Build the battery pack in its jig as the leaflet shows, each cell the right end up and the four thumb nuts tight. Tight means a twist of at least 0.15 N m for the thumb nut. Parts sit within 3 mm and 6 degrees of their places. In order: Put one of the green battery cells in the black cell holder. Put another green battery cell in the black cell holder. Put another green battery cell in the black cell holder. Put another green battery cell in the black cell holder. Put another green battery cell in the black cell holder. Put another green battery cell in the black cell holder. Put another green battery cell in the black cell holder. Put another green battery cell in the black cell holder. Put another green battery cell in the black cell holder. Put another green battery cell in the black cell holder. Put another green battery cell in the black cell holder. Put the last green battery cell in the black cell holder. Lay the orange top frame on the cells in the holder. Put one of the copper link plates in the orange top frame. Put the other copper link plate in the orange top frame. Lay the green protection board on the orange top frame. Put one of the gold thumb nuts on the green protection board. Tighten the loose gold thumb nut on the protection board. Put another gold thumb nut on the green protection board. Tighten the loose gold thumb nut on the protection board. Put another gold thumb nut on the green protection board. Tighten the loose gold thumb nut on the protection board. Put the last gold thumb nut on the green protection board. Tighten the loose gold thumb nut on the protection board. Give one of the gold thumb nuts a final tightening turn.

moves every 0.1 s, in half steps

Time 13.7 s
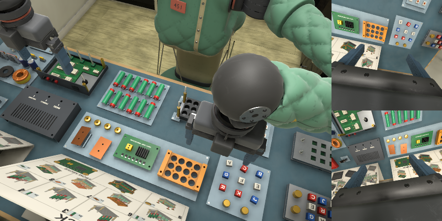C559 R428602349500600499593500463110e351602433 L523615299500600501593500462110e635614322

R501498502 L501498502
B496500500
B486500500
B472500500
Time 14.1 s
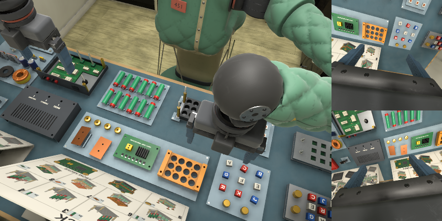C559 R429603351500600500593500463110e352602435 L524616302500600501593500463110e636614324

B459500500
B449500499
L500494506 B442500499
B436500500
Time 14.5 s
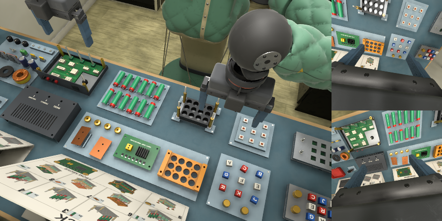C559 R437602373500600499593500463110e359601454 L532615324500600500593500462110e644613343

B437500500
B439500499
B447500499
R497502497 B455500500
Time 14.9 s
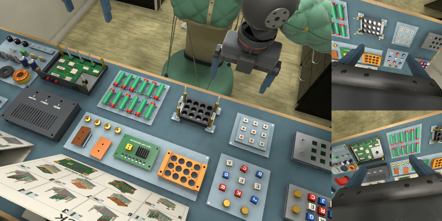C559 R446602395500600499593500462110e369602476 L541615345500600501593500462110e652614365

B468500500
B483500500
hold
hold
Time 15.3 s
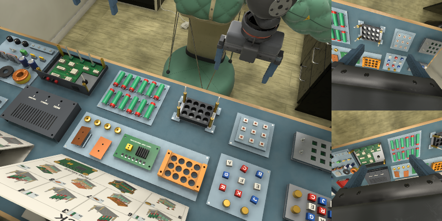C559 R448602400500600500593500462110e372602484 L543615351500600501593500462110e655614373

hold
hold
hold
hold
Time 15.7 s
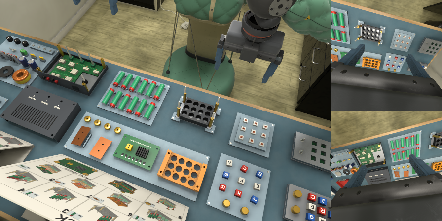C559 R448602401500600499593500462110e372602485 L543615351500600501593500462110e656614373

hold
R502500499500500500460 L500498500500498500460
R507508491500500500460e506492493 L499500503500490500460e501488502
R516518481500500500460e508476493 L499500503500480500460e507470506
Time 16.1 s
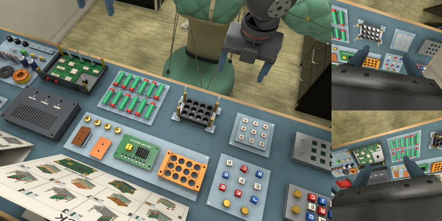C559 R449604399500600500593500462072e372601484 L543616351500600501594500467076e656613373

R527528469500500500460e513464489 L499502503500474500460e509462507
R534534460500500500460e517454483 L497502503498472501462e507462506
R538546452500500500479e524446478 L496508501500468500500e505466507
R541548444e530456465 L494508500500468500500e503464507
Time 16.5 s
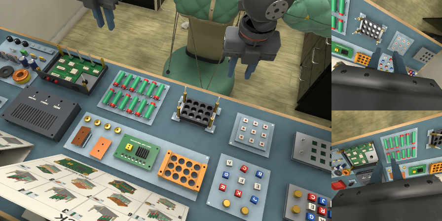C559 R456612390500600500593500462023e376590482 L542617350500600501599500488032e659604376

R543552439 L494510500500466500500e503464507
R543552437 L494508500498466501500e500466506
R543554439497498499500 L492510501500464500500
R543552443 L491510503500464500500
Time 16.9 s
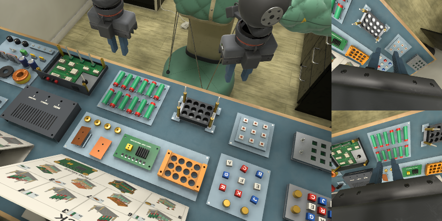C559 R465623377500600500593500463023e382590472 L541620350500600501599500513032e661597377

R541552450 L490512502501462502500
R533546458e530522450 L492510501499462503500e490500495
R524544467 L493512503500464500500
R521544475 L491512505500464500500
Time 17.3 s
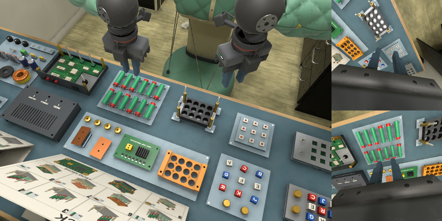C559 R472634368500600500593500463023e388594462 L540623349499600501592500539032e660596377

R516546479 L488512502500462500500
R518548478 L490512502500462500500
R516548479 L490512502500464500500
R518546478 L490510502500464500500
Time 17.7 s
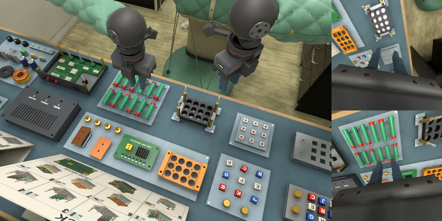C559 R476644363500600500593500463023e391599457 L538626349499600501578500562032e659597377

R518544480 L490508502498464501500e485498495
R517544483e519524471 L492510501498464501500
R514540486 L492508501500466500500
R512538487 L493506503500468500500
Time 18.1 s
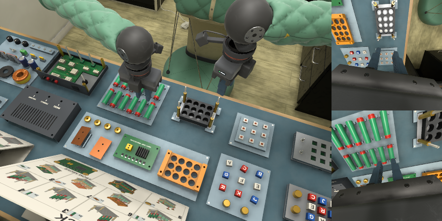C559 R479654359500600499593499463023e394602453 L537629349499600500560500580032e658595376

R508538488 L493508503500470500500
R507530489 L494506500500470500500
R505522492 L494504502500472500500
R505518496 L494502502500474500500
